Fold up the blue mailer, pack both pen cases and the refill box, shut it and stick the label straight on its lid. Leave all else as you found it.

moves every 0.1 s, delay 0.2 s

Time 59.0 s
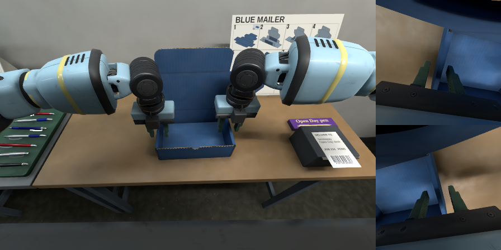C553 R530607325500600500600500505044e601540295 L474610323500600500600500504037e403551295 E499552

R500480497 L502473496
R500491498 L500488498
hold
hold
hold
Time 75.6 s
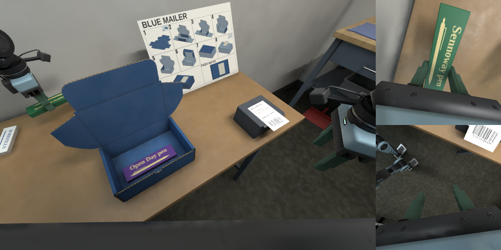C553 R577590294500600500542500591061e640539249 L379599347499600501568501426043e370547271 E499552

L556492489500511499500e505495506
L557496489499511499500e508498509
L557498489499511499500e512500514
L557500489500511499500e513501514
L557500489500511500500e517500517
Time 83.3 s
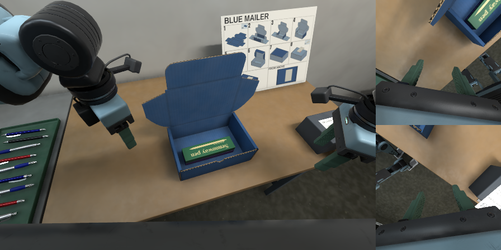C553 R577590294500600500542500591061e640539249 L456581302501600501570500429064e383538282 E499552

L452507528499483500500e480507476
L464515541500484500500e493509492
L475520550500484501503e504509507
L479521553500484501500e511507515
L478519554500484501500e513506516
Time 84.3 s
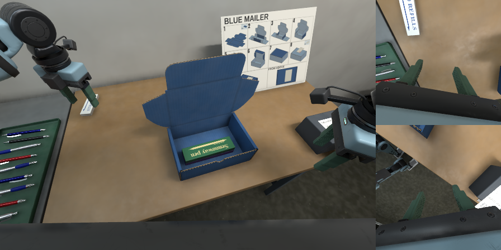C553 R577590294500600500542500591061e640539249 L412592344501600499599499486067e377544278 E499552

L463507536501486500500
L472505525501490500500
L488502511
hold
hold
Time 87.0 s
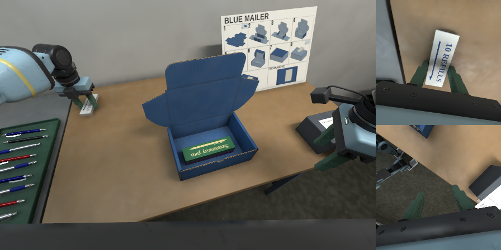C553 R577590294500600500542500591061e640539249 L395620363500600500600500510040e389556287 E499552

hold
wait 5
L506476497500504500500
L512455495500509500500
L515457494500520500500
L517473492499530500500e497486499
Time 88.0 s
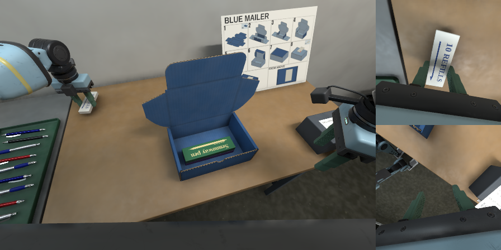C553 R577590294500600500542500591061e640539249 L398610362500600501600500503039e386552285 E499552

L517482493500533500500e497489499
L518486493500534500500e497492497
L520488492500534500500
L520489491500534500500
L521490491500534499500
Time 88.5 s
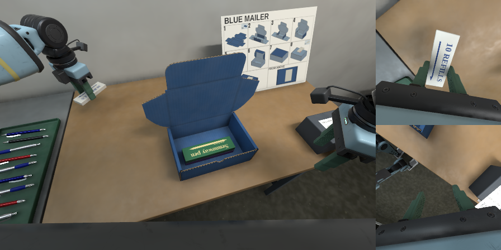C553 R577590294500600500542500591061e640539249 L407600358500600500587500450039e385547285 E499552

L521492491500534499500
L521493491500534500500
L521493491500533500500e502494502
L521492492500533499500
L520493492500532500500
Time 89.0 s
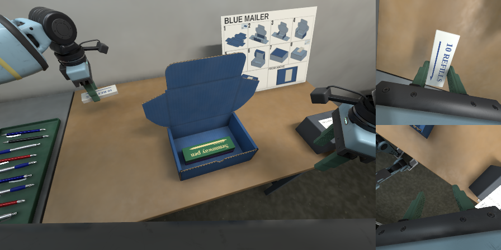C553 R577590294500600500542500591061e640539249 L418596353500600500538500407039e384546284 E499552

L513495495500520500500
hold
hold
hold
hold
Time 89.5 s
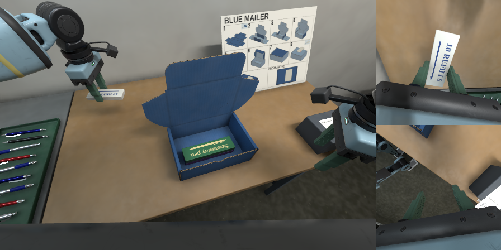C553 R577590294500600500542500591061e640539249 L425593350500600500502500400039e385544285 E499552

hold
B499497502
B498492507
B497486512
B496481516
B495477519
B494473523
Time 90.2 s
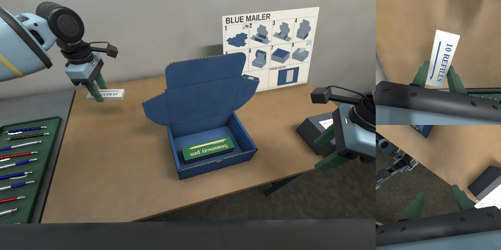C553 R577590294500600500542500591061e641539249 L425593350500600500502500400039e386544285 E499552

B493469526
B493467528
B493465529
B493464530
B493465530
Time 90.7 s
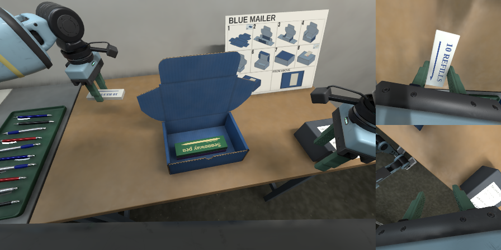C553 R577590294500600500542500591061e642539251 L425593351500600500502500400039e386544283 E499552

B493466529
B493468527
B493471525
B494474522
B495478519
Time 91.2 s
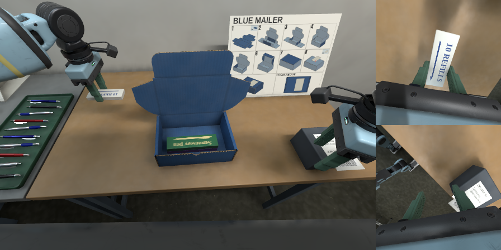C553 R577590294500600500542500591061e641539250 L425593350500600500502500400039e386544284 E499552

B497483514
B498489510
B499495505
hold
hold
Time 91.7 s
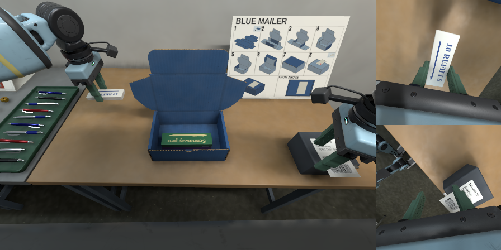C553 R577590294500600500542500591061e640539249 L425593350500600500502500400039e385544285 E499552

hold
hold
L511508477
L523516454
L532513448
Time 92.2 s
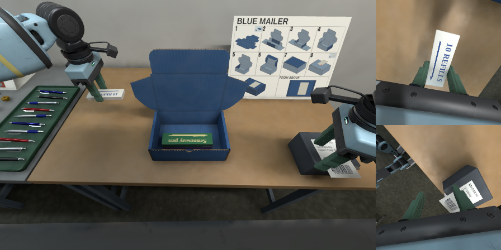C553 R577590294500600500542500591061e640539249 L425593350500600500502500400039e385544285 E499552

L540505453e498501498
L548498462e509497508
L554492470e522496518
L559488480e534494525
L561486489e542492527
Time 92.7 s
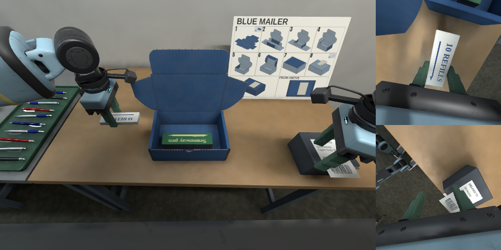C553 R577590294500600500542500591061e640539249 L444598327500600501502501400039e382546282 E499552

L563490494e549494527
L563495498500501500500e554497525
L562504500e553501520
L557510499e551504515
L534509499500500499500
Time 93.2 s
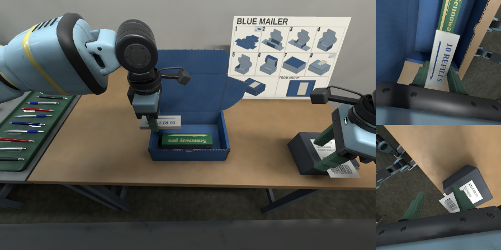C553 R577590294500600500542500591061e640539249 L478593321499600500502500400039e406544296 E499552

L511504500
hold
hold
hold
hold
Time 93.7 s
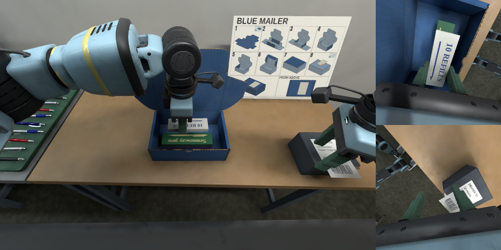C553 R577589294500600500542500591061e640539249 L494595320500600500501500400039e420545301 E499552

L499520500
L499540500
L499539499
L500525500500500500517
L500513500
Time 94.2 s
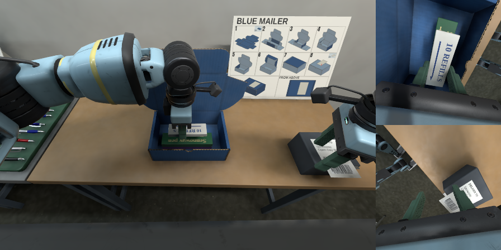C553 R577590294500600500542500591061e640539249 L494607320500600499501499400039e420552300 E499552

hold
hold
hold
hold
R493501503500504500500 L500476500500499500500e499484501
R486502507500509500497 L497455499500497500495e497473501
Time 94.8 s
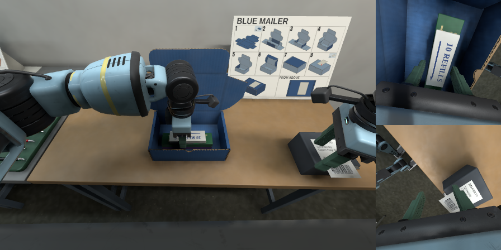C553 R577589294500600500542500591061e640539249 L494611320500600500501500400056e420554300 E499552

R484502509500511500500 L485455497500488500500e485475497
R484502509500510500500 L472467495500477500491
R483501508500510500500 L465480494500470500500
R483501508500511500500 L462491493499466500494
R484501509500510500500 L464495494498466498500
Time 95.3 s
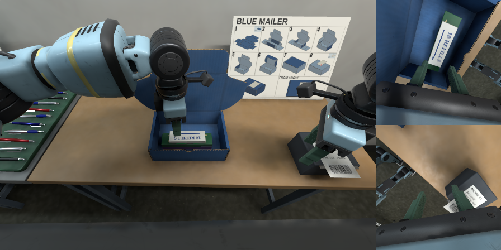C553 R569591298500600500556500583058e635537259 L485593319500600500526500403045e409544298 E499552

R485502508500510500497 L466496496497466496494e463500483
R485502508500510500500 L469496498495466493500e464501481
R484502508500510500500 L473494501494467491494e465503479
R484502508500511500500 L475494502494468490500
R484502509501511500497 L477494503494468489495
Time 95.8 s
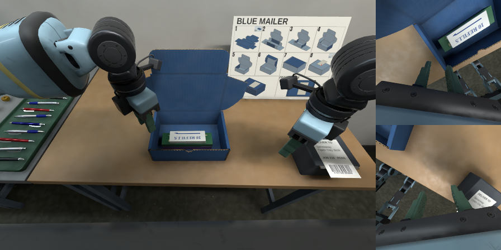C553 R560592302500600499572500570055e629536269 L467590316510599497579490440027e389544288 E499552

R484502509500510501500 L479495505491469489500
R484501508500510501500 L482494506489470489496
R485502508500510500500 L485494508487470490500
R484502508500510500500 L487495509485471490497e487502487
R484502508500510500500e487495514 L490495510483472489500e491502490
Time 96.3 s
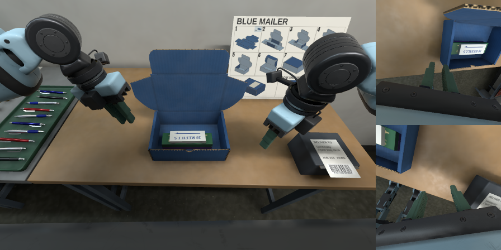C553 R552593306500600500583500555052e624535276 L456587318531595495595469492018e377547278 E499552

R484501508500510500497 L492494511481473489496
R484501509500510500500 L494494512480474489500
R485503508500510500500 L495496513480475489500
R484502508501511500500 L495495514480475489500
R484501509500511500497 L496494514479475489497
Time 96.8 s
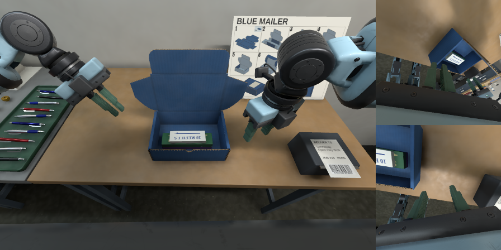C553 R543594311500600499593500538049e616534283 L451584324555583487575459553011e372550273 E499552

R484502508500510500500 L496495514479476489500
R484502508500510500500 L495495516480475489495e496504495
R484502508500510500500 L495495519479475489500e496502494
R484501508500510500500 L497494522480476489500
R485502509501510500500 L502496531484481491500
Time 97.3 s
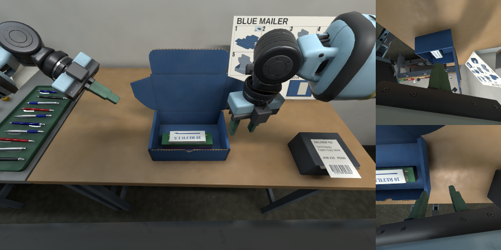C553 R534595315500600500599500516046e606533291 L447580333579561491526480595000e370553269 E499552

R486502508501510501497 L506498536489487494500
R491501505500506501500 L506499525495493497500
hold
R500500499 L500499500
hold
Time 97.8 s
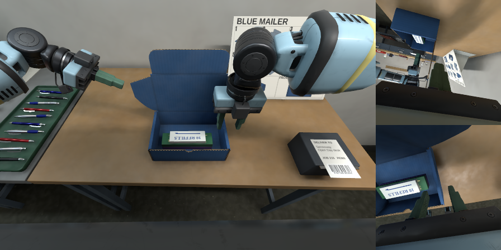C553 R527596319500600500600500501043e600534294 L449579347587550501499501600000e375555274 E499552

hold
hold
R500514500500500500495 L512500500
R500528499500500500487e497511503 L524500500
R500532500 L529501500
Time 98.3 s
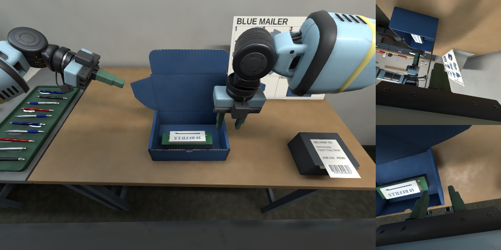C553 R527596319500600500600500501043e600534294 L449579347587550501499500600000e375555275 E499552

R500527501 L526500500
R500516500 L516499499e504497504
L505500499
hold
R500500500500500500470
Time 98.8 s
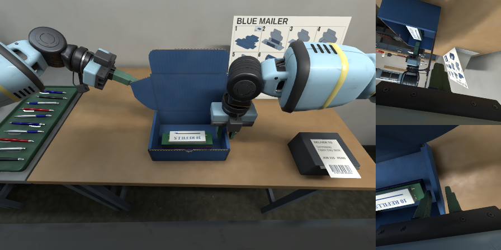C553 R527609319499600500600501501030e600540295 L461579347586550501499500600000e378555278 E499552

hold
hold
hold
hold
hold
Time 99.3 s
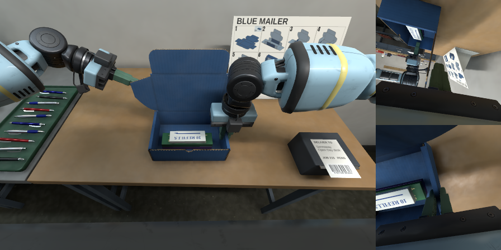C553 R527609319499600500600501501009e600540295 L461579347587550501499500600000e378555278 E499552

hold
hold
hold
R499499500
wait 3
R500500500500500500500 L503500490500500500521
L507500480500500500540
L514500478500500500536
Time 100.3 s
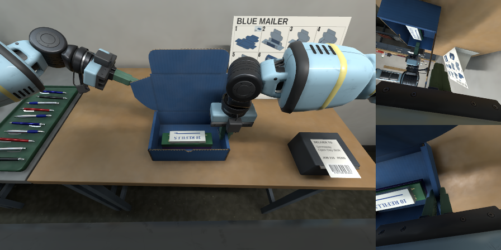C553 R527609319500600500600500501009e599540295 L461579347587550501499500600000e378555278 E499552

L521500482500500500533
L527500488
L532500492499501500490
L535500498e515497515
L532499504500500500465e516497515
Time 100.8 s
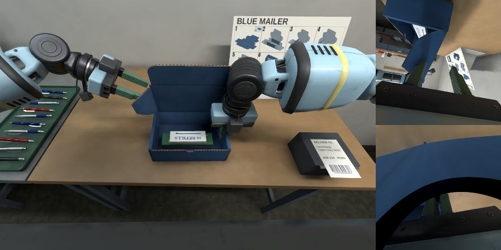C553 R527609319499600500600501502009e600540295 L471579338586550501499500600053e377555277 E499552

L522498507e514497513
L513499506500500500490
L506499505500500499491
L501500505500499499492
L499500503500499500495
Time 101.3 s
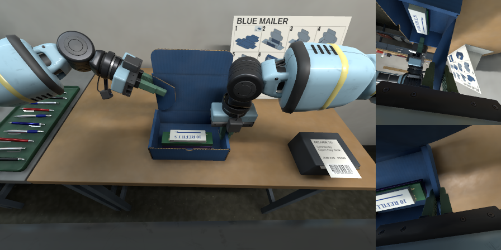C553 R527609319500600500600500501009e600540295 L482578340586551501499500600011e383554283 E499552

L500500501500500500500
hold
hold
R500499499500500500510
R500499499500500500506
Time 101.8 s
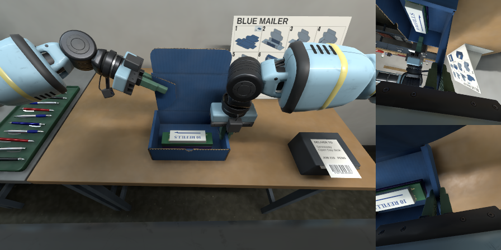C553 R527609319500600500600500501009e600540295 L482578341587550500500500600008e384554283 E499552

R499499500
hold
R500500500500500500515
hold
hold
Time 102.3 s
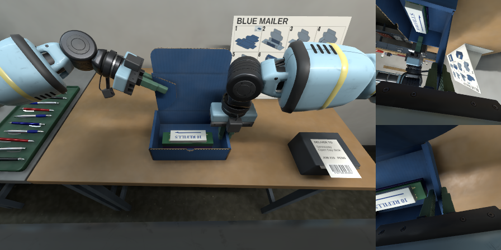C553 R527609319500600500600500501016e600540295 L482578341587550500499500600007e384554283 E499552

hold
R500496500
R499478500500497500500
R496462499500492500507
R491469497500481500500e493483501
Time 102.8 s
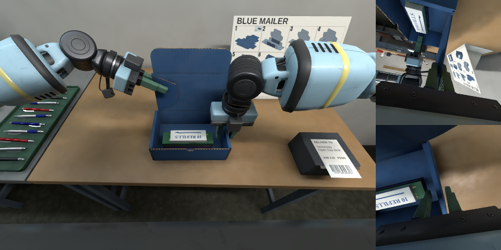C553 R526605319500600500600500503030e600538295 L482578341587550501499500600007e384554283 E499552

R486485495500470500508e489491504
R484494496500465500500e486497506
R484497496500465500506
R483498497500466500500
R483501498500465500506
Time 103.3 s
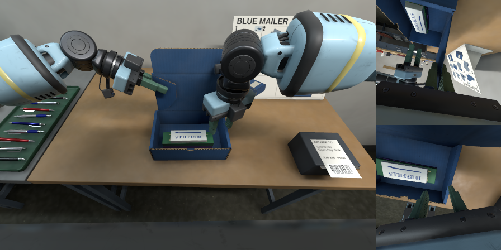C553 R520595317500600500588500548049e596533296 L482578341587550501499500600007e384554283 E499552

R482503501500465500500
R482504503501465500505e481503507
R482506504501465500500e482502506
R482508505500466500503e482506506
R484517504500471500500e482512506
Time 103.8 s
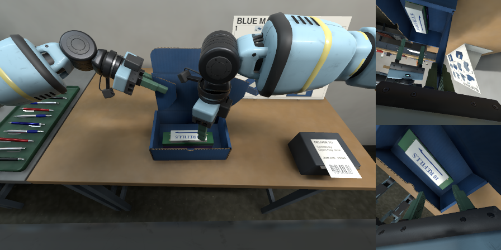C553 R510596317500600500539500592061e587535300 L482578341587550501499500600007e384554283 E499552

R487528503500478500500e486515505
R492532502501487500500
R497532501
R500530500
R501527500500501501467
